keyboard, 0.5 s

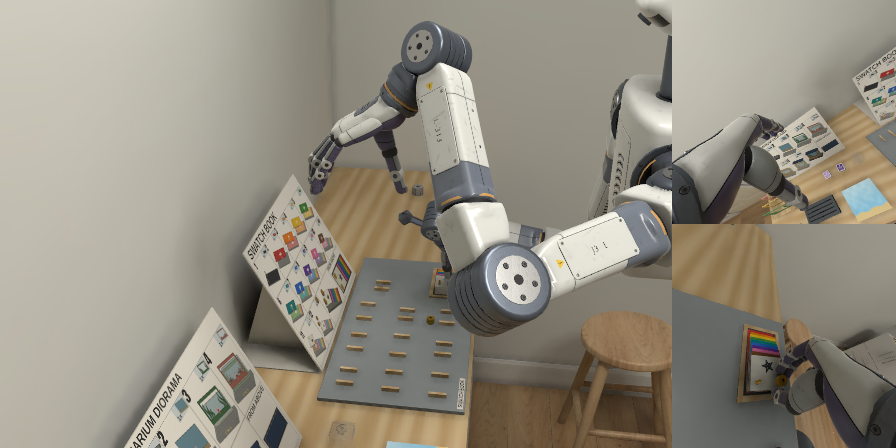R 261 966 1746, 0 100 0, 63 0 78, 21, tips 15 29 124, 24 65 126, 7 65 125, -10 42 60, -22 41 54. L 26 466 1132, 0 100 0, 98 0 -19, 96, tips 15 12 123, 21 -106 124, 4 -106 125, -13 -107 122, -28 -104 102. Base. Camera 1015, -1 42 91, 100 2 0

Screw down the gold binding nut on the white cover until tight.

R> d1 r1 q58 x1 ring 0 -1 4 little 0 0 1
